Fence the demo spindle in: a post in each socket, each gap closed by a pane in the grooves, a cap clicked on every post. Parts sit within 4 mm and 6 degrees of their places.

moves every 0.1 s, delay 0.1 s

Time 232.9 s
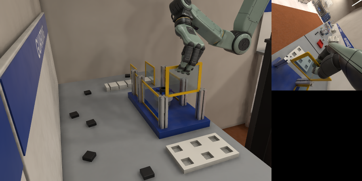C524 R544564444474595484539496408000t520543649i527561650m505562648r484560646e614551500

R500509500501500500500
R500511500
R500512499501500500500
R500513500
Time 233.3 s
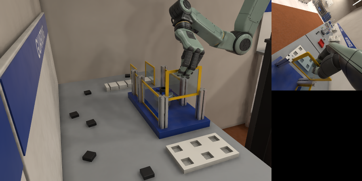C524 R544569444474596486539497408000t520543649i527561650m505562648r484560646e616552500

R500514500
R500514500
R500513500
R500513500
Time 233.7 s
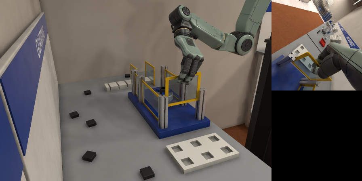C524 R544575444475596486539497408000t520543649i527561650m505562648r484560646e618553501

R500514500
R500514500
R500514500
R501514500
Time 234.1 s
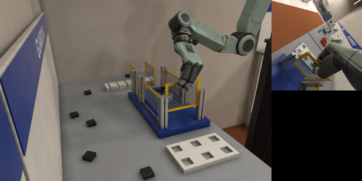C524 R544582443474596486539497408000t520543649i527561650m505562648r484560646e620553501

R501514500i500494498r501497499
R500514500
R500514500
R500513501
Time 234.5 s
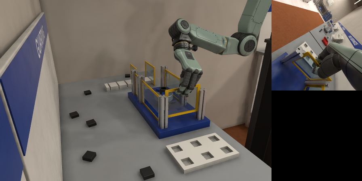C524 R544587443474596486539497408000t520543649i527561650m505562648r484559646e621554502

R500512501
R500509500
R501507500
R500505500
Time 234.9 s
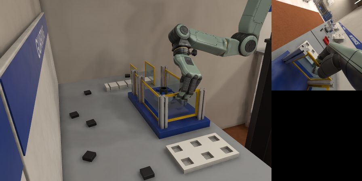C524 R544592444474596486539497408000t520543649i527561650m505562648r484559646e622554502

R500505500
R500505500
R501505500
R501504500
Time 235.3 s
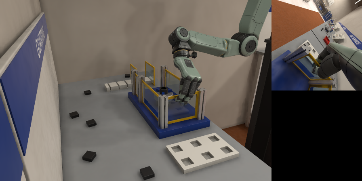C524 R544595443474596486539497408000t520543649i527561650m505562648r484559646e623554502

R500503500
R500502500
R500502500t500515496m501500501r500497498
R500502500
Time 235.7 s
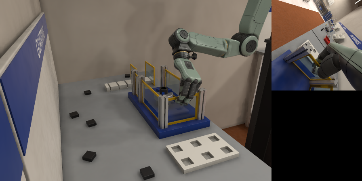C524 R544596443474596486539497408000t520543649i527561650m505562649r484559646e623554502

hold
Rt501515495m500498499
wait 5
R500500500
hold
hold
hold
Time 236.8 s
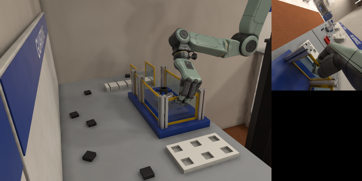C524 R544596443474596486539497408000t520543649i527561650m505562649r484559645e623554502

R500500500
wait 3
Rt500510497i499495499r501498499
Rt500503499i500499500m500499500r500499500
Rt500499500i500501500m500501500r500501500
hold
Rt500499500m500502500r500501500
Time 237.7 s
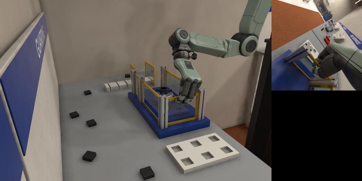C524 R544596443474596486539497408002t520542649i527563651m505562649r484560646e623554502

Rt500499500i500501500r500501500
Rt500497500i500503501m500504500r500504500
Rt500493500i500510501m500508500r500508500
Rt500491499i500511499m500511500r500515500
Rt500491500i500513499m500512501r501510499
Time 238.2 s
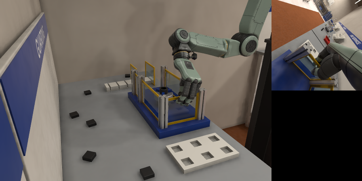C524 R544596443474596486539497408013t520537649i527569652m505569649r484566645e623554502

Rt500495500i500509499r500510500
Rt500499500r500506500
Rt500502500
hold
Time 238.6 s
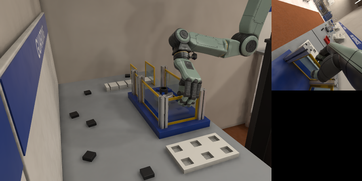C524 R544596443474596486539497408028t520532649i527579650m505579650r484579645e623554502

Ri500499500
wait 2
R500497500
R500493500
R500485500
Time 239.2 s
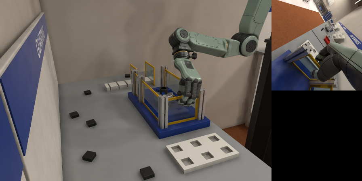C524 R544595443474596486539497408027t520533649i527578650m505579650r484580645e623554502

R500479500
R501477500
R501478500
R500482500
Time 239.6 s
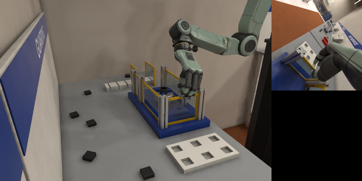C524 R544585444474596486539497408027t520533649i527578650m505579650r484580645e621554502

R499488500
R500494500
hold
R500500500
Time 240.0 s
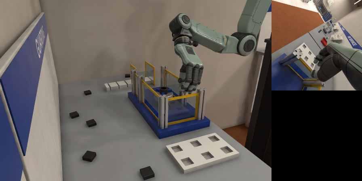C524 R544582444474596486539497408027t520533649i527578650m505579650r484580645e620553502

hold
R499499501
R498494504
R497488508
R493483515500502500500
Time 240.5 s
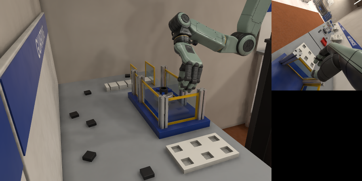C524 R543579445474596486539497408027t520533649i527578650m505579650r484580645e619553502

R489481523500505499500
R486486530499510498500
R483493536499514497500
R482498539499516496500
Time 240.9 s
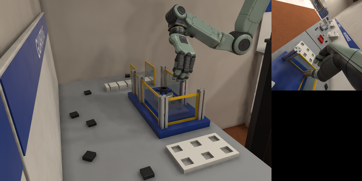C524 R537573458475596488525495403027t520533649i527578650m505579650r484580645e617553505

R482500540500517497500
R483500540500517497500
R483500540500517497500
R483500540500517497500
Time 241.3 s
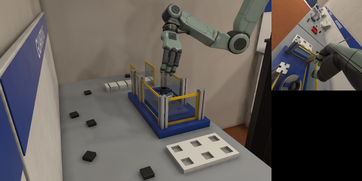C524 R531573474478597492503493400027t520533649i527578650m505579650r484580645e617553509

R483501540500517497500
R483502540500516497500
R483501539499516497500
R482500538499517497500
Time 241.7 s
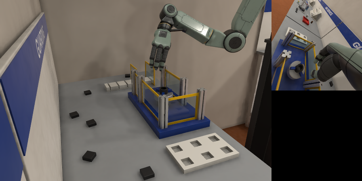C524 R522573494482598496474491404027t520533649i527578650m505579650r484580645e614552515

R482500539500517497500
R482499539500517497500
R482499539500517497500
R482499540500516497500
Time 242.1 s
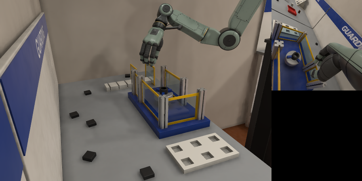C524 R515573510486599499452492413027t520533649i527578650m505579650r484580645e611550519

R482500541500517497500
R483500541500517497500
R484500542500517497500
R483499541500516498500
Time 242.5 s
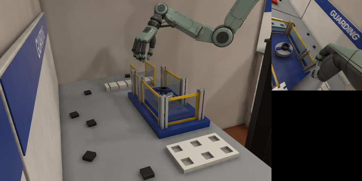C524 R507573531492600500429495430027t520533649i527578650m505579650r484580645e605547526

R482500539500516498500
R483500539500517497500
R483499540500517497500
R483500540500517497500
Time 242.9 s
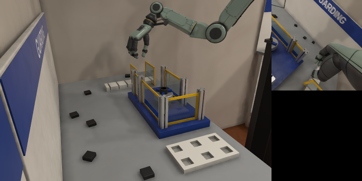C524 R499573549497600501413498451027t520533649i527578650m505579650r484580645e599542532

R483504538500516498500
R484513533500511499500
R487524528500505499500
R490532521501502500500
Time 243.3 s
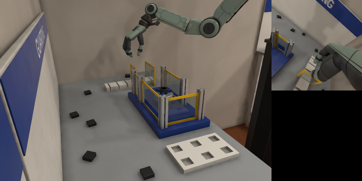C524 R493579564501600499406501466027t520533649i527578650m505579650r484580645e593537539

R494534514
R497528506
R499521500
R500517498
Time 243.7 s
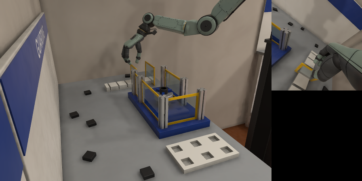C524 R491591568501600500406501467027t520533649i527578650m505579650r484580645e592536541

R501515498
R501514499
R500514499
R500511499
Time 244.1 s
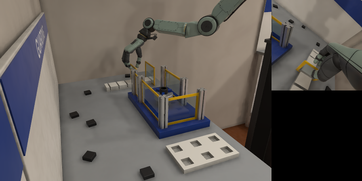C524 R491598568501600500406501467027t520533649i527578650m505579650r484580645e593536540

R500508500
R500506500
R500505500
hold
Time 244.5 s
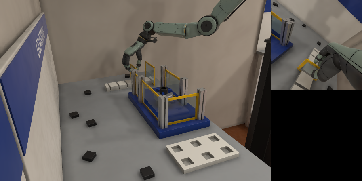C524 R491601568500600500406501467027t520533649i527578650m505579650r484580645e592536540

hold
hold
R502500500t500504500i500495500m500496500r500497500
Rt500505500i500494500m500494500r500495500
R502499500t499505500i500493500
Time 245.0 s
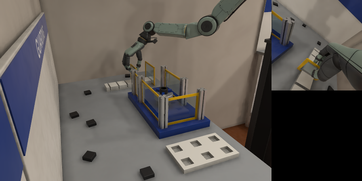C524 R492601568500600500406500467021t520536649i527575650m505576650r484577645e593536540

Rt499505500i500493500m500494500r500495500
R500500500t500504500i500493500m500494500r500495500
Rt500505500i500493500m500494500r500495500
Rt500505500i500493499m500494499r500495500
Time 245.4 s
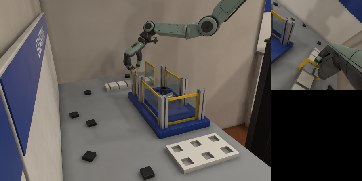C524 R492601568500600500406500467009t519540649i527568651m505569650r484572645e593536540

Rt500505500m500494499r500495500
Rt500505500r500495500
Rt500504499i500497499m500500499r500493500
Rt501509497i499494498m500499499r500492500
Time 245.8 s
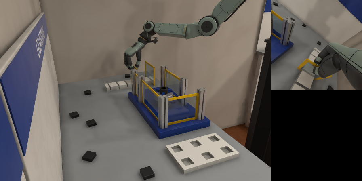C524 R492601568500600500406500467001t519544649i528564650m505564650r484565645e593536540

Rt501513495i499491497m500498498
Rr500498499
Rt501514495i500491497m500497499r501496498
hold
Rr501497499
R500497500t501513496
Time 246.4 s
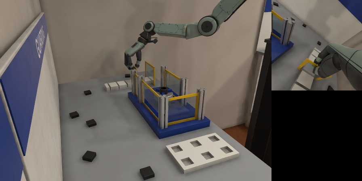C524 R492601568500600501406500467000t519544649i528562650m505563649r484562646e593536540

R500494500
R500491500
R500488500
R500486500
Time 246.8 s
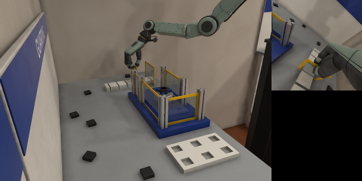C524 R492598568500600500406500467000t520544649i528562650m505563649r484562646e593537540

R500486500
R500486500
R501486500
R501486500
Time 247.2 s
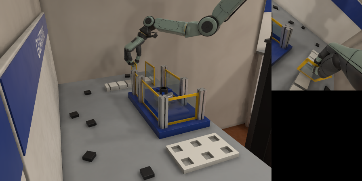C524 R492592568500600501406500467000t520544649i528562650m505563649r484562646e593537540

R501487500
R500489500
R499492500
R500495500
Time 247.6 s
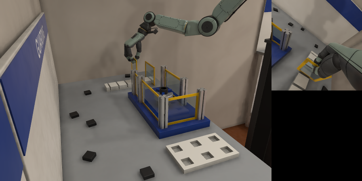C524 R492587568500600501406500467000t520544649i528562650m505563649r484561646e593536540

hold
hold
R500493500
R499483500
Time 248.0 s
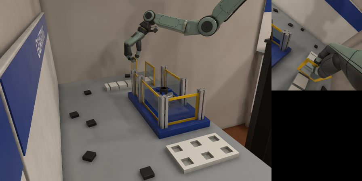C524 R492586568500600500406501467000t520544649i528562650m505563649r484561646e593536540

R499472500
R500464499
R500458499
R502457498
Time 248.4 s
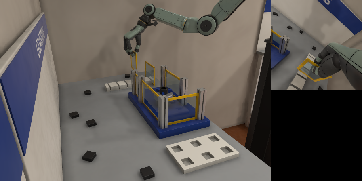C524 R492575568500600501406500467000t520544649i528562650m505563649r484561646e592535541

R507461489
R513469478
R518478469
R521486464
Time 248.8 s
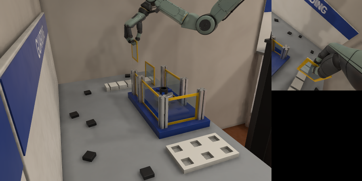C524 R496557561500600501406500467000t520544649i528562650m505563649r484561646e592537538

R524494462499499499500
R526499461
R527502461
R526502461499499500500
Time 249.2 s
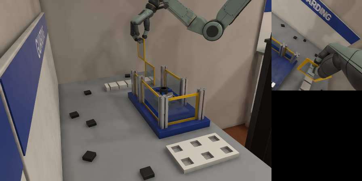C524 R506554545500600501406500466000t520544649i528562650m505563649r484561646e601544529

R526501460
R525501459
R524501459
R525501460500499499500
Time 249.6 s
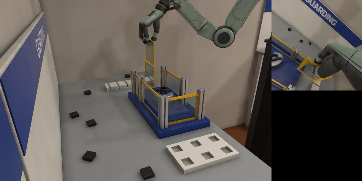C524 R516554529499600500406499466000t520544649i528562650m505563649r484561646e609549522

R524502460
R523502460499499500500t501514496m500499500r500497498
R524501460
R525500461
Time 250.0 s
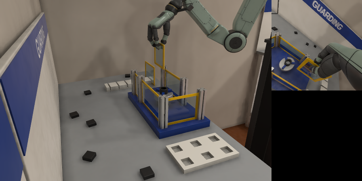C524 R528555509499600500406499465000t520544649i528563650m505563649r484561645e621554513

R525501461500499500500
R524501461
R524500462499499499500
R524500462
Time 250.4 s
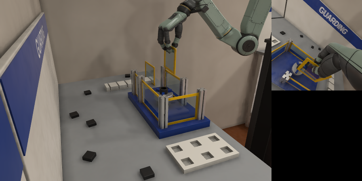C524 R539555492498600501407499464000t520544649i528563650m505563649r484561645e631556509

R524500461499499500500
R524500462
R524503464499499500500
R522505468
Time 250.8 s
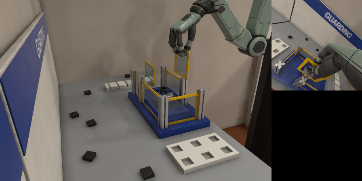C524 R550555475498600500407498463000t520545649i528563650m505563649r484561645e639557507

R517506477
R510506486
R505504493
hold
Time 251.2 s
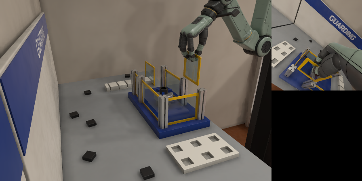C524 R556558466498600500407498463000t520545649i528563650m505563649r484561645e643557508

hold
hold
R500501500500499500500
R501502500499499500500
